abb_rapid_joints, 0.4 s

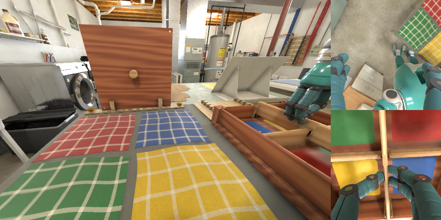R joints -48 48 59 129 -100 98 117, 86 -543 97, 2 3 -100, 59 81 3, 2, tips 0 -10 145, 12 9 146, -12 9 146. L joints 3 147 39 82 -34 110 -61, 333 286 526, 0 0 -100, 0 -100 0, 126, tips 0 75 145, 12 -74 147, -12 -74 147. Torso joints 469. Base. Head -46 25. Camera 172 -66 252, 63 -65 -42, -72 -70 0
T_ROB_R: MoveAbsJ [-48.2,47.6,59.1,129.1,-100.4,98.1,117.3], vmax, fine, tool0;
T_ROB_R: g_MoveTo 1.9;
T_ROB_R: Set_thumb [0.0,-9.6,144.8];
T_ROB_R: Set_index [11.5,9.4,146.1];
T_ROB_R: Set_middle [-11.5,9.3,146.3];
T_ROB_L: MoveAbsJ [2.8,146.8,39.2,82.0,-33.6,109.6,-61.0], vmax, fine, tool0;
T_ROB_L: g_MoveTo 126.1;
T_ROB_L: Set_thumb [0.0,75.1,145.4];
T_ROB_L: Set_index [11.5,-74.1,146.5];
T_ROB_L: Set_middle [-11.5,-74.1,146.5];
Set_torso [469.1];
Set_base [0.0,0.0,0.0];
Set_head [-45.9,24.9];

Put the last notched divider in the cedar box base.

T_ROB_R: MoveAbsJ [-47.8,47.2,57.3,128.9,-101.9,97.1,117.1], vmax, fine, tool0;
T_ROB_R: g_MoveTo 0.0;
T_ROB_R: Set_thumb [0.0,12.4,132.8];
T_ROB_R: Set_index [11.5,-9.6,136.1];
T_ROB_R: Set_middle [-11.5,-8.9,137.5];
Set_head [-45.8,24.9];
